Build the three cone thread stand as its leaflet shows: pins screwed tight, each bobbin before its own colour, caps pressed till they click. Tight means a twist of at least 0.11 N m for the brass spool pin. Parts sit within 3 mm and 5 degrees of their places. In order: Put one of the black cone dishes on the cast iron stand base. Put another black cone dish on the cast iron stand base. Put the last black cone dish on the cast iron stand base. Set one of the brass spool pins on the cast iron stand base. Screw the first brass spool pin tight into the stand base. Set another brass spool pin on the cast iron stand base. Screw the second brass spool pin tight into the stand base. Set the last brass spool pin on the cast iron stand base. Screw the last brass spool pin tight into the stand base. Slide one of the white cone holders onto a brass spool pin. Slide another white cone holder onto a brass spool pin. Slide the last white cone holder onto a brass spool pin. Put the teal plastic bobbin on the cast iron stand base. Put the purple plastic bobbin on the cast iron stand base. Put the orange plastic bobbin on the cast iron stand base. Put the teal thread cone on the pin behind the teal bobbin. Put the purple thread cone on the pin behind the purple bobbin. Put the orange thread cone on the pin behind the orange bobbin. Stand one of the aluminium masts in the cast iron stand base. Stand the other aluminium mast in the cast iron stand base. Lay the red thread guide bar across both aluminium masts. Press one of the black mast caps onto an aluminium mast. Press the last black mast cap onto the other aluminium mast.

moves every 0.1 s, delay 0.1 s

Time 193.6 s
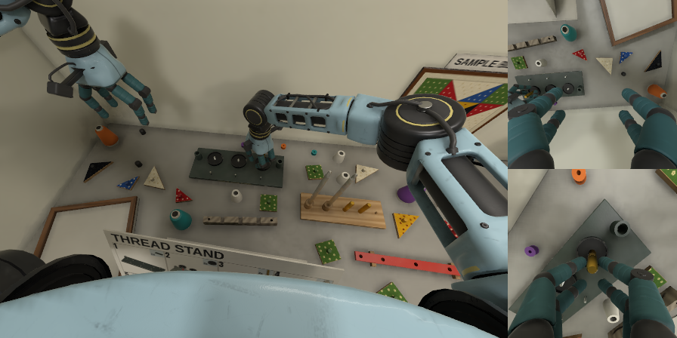C559 R507639345501600500562499422012t519486631i519514631m481514631r481486631e565557303 L432577335501600501402501520081t518548631i519452631m481451631r481548631e386534274 E505559

Rm500496500r500504500
Rt500498500i500501500m500496500r500504500
Rt500498500i500501500m500496500r500504500
Rm500496500r500504500
Rm500496500r500504500
Rm500496500r500504500
Rm500496500r500504500
Rt500510496i500485494m500487493r500513493
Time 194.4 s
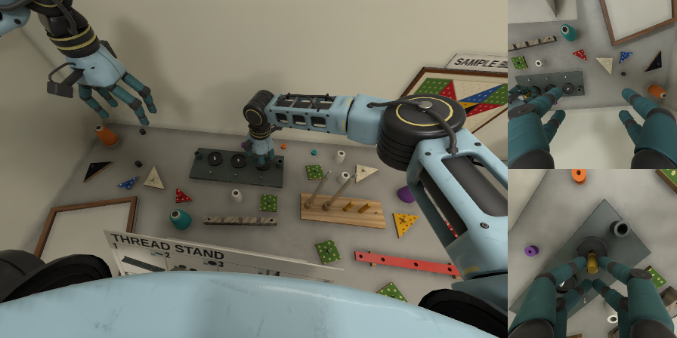C559 R507639345501600500562499422011t519486630i519513630m481506631r481494631e565557303 L432577335501600501402501520081t518548631i519452631m481451631r481548631e386534274 E505559

Rt500504500i500496500m500497500r500503500
Rt500500501i500498500m500497499r500503499
Rt500510496i500484493m500482491r500518491
Rt500520489i500469481m500469478r500531478
R500500499500502500500t500524485i500464475m500464471r500536471
R500499499500506500500t500523487m500465472
R499499500500512500500t500521489i500467479m500467475r500533475
R499499501500518501500i500466478m500466474r500534474
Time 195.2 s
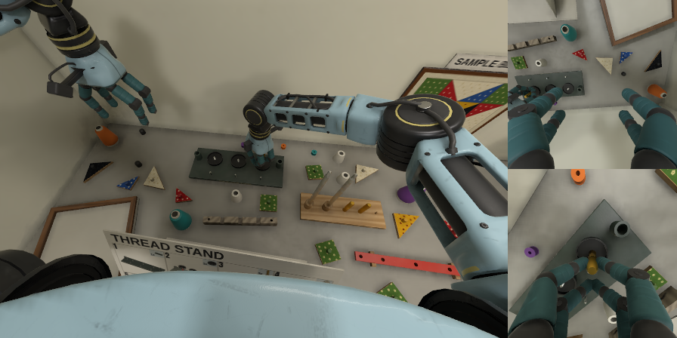C559 R507639345501600500560499420007t519488629i519511630m481504630r481495630e565557303 L432577335501600501402501520081t518548631i519452631m481451631r481548631e386534274 E505559

R499499501500522501500t500523488i500465476m500464472r500536472
R499500502500525501500
R499500503500526500500
R499500503500527500500
R499500503501526500500e493499501
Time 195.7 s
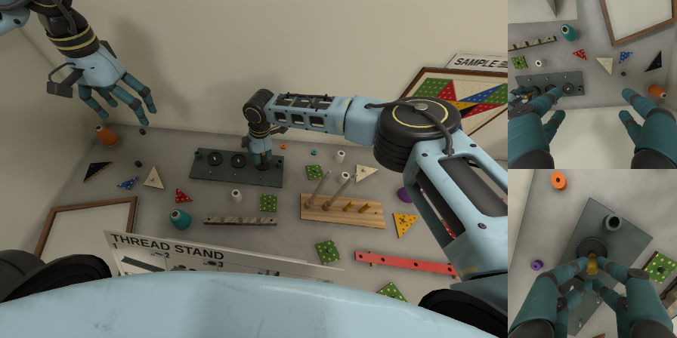C559 R506639346501600499533499406007t519489630i519512630m481504631r481495630e563559303 L432577335501600501402501520081t518548631i519452631m481451631r481548631e386534274 E505559

R499500503501526500500
R500500503501526500500
R500499503500526500500
R501499503500527500500
R501499503500526500500
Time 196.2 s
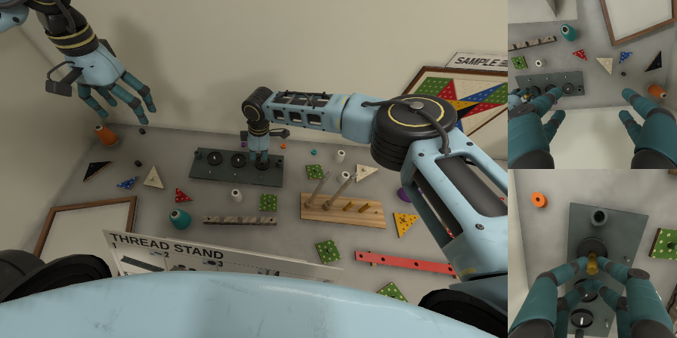C559 R506638348501600499498499400007t519489630i519512630m481504630r481495630e562558303 L432576335501600501402501520081t518548631i519452631m481451631r481548631e386534274 E505559

R501499503500526500500
R501499503500526500500
R501500503501526500500
R502500503501526500500
R502499503501526500500e497499500
